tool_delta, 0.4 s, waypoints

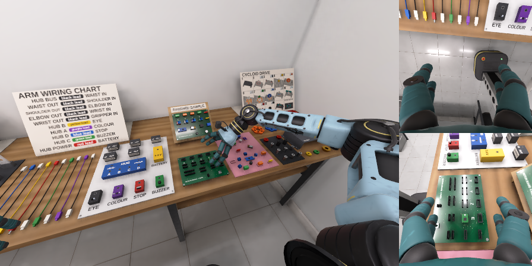R 46 426 395, -69 70 -20, -26 1 96, 110, tips 19 -63 132, 19 63 131, -19 63 131, -19 -63 131. L -435 311 50, 0 100 0, 94 0 35, 112, tips 19 66 131, 19 -66 131, -19 -66 131, -19 66 131. Base. Camera 1301, 0 63 77, 100 0 0

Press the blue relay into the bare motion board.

R469539451473484530465t500519499i500481498m500481499r500519499 L500500500500500500500 B500500500
